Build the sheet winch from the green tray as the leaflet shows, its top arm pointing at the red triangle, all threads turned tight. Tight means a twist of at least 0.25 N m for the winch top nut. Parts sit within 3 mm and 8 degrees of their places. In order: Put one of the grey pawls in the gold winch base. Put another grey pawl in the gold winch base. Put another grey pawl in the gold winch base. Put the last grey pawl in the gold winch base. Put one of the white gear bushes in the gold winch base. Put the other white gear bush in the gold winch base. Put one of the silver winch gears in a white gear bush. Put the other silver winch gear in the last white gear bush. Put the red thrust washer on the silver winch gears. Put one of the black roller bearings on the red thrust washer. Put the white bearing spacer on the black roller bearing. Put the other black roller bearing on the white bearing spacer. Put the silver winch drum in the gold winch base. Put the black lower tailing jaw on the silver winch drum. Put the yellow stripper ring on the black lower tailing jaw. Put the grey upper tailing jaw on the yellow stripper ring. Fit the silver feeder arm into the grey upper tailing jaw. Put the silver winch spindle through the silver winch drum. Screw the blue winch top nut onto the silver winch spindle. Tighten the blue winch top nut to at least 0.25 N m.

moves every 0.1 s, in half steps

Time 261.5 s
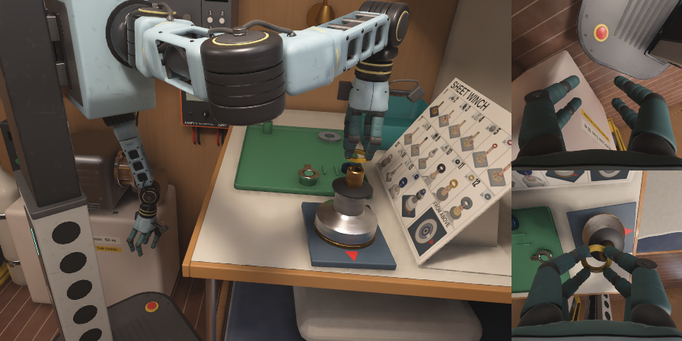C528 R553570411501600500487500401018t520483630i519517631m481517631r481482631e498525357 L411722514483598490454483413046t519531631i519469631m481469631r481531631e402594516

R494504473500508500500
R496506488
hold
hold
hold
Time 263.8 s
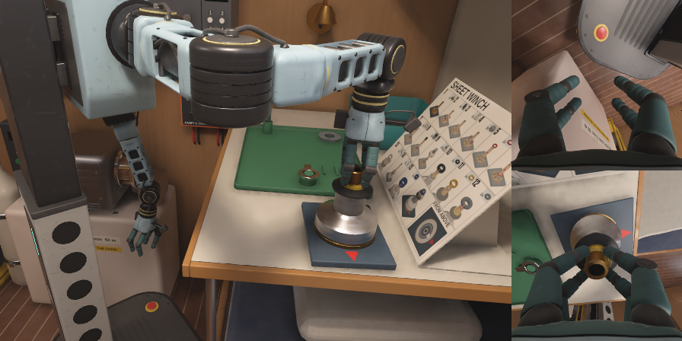C528 R553582406500600499482499402018t520483630i519517631m481517631r481482631e496526355 L411722514483598490454483413046t519531631i519469631m481469631r481531631e402594516

hold
Rt499513494i500477489m500477489r500524489
Rt499506498i500488495m500487495r500513495
Rt499498500i500500499m500500499r500500499
Rt499495501i500505500m500505500r500496500
Rt499494501i500506500r500495500
Rt499495501i500506501m500505501r500495501
Rt499498501i500503501r500498501
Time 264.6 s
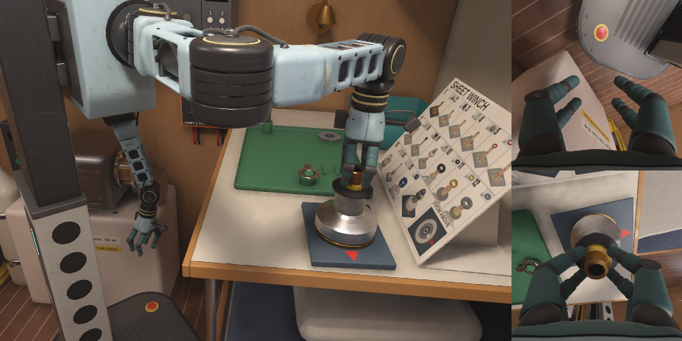C528 R553582406500600499482499402029t519477631i519523631m481522631r481478631e496526355 L411722514483598490454483413046t519531631i519469631m481469631r481531631e402594516

Ri500501500m500501500
R498492500t500501500
R498482500i500499500
R499462516499500496500
R503438544499496492500
R507434582498494488500
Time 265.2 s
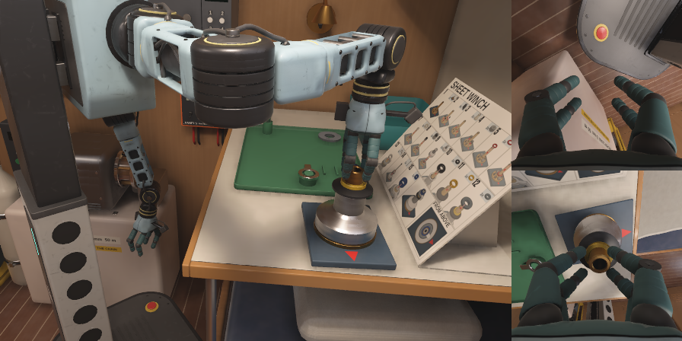C528 R553578407501600499482499402028t519478631i519522631m481522631r481478631e497526356 L411722514483598490454483413046t519531631i519469631m481469631r481531631e402594516

R512452616498490484500
R516478639497488480500
R515500649498486476500
R516514653498484474500
R514524654499482470500
